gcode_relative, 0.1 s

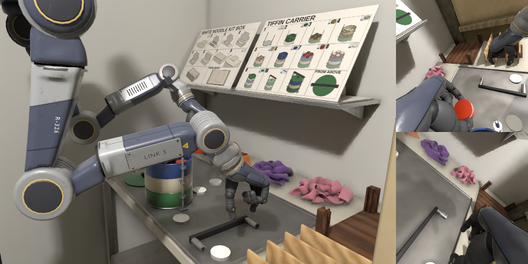R 426 -280 902, 0 0 -100, 100 0 0, 29, tips 15 17 124, 15 77 126, 6 44 74, -10 40 66, -21 39 59. L 464 -43 1000, -18 -18 -97, -68 73 0, 21, tips 15 -22 124, 15 -71 125, 7 -44 63, -10 -42 57, -22 -41 51. Base. Camera -9 -741 1240, 54 81 -23, 83 -55 0

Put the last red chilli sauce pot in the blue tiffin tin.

T1 G91 G1 X0.0 Y0.0 Z0.0 A0.0 B0.0 C0.0 S28.8
T2 G91 G1 X-17.5 Y9.9 Z-3.9 A-0.1 B-0.2 C0.5 S5.9
T2 M100 (thumb) 0.9 -0.5 -0.3
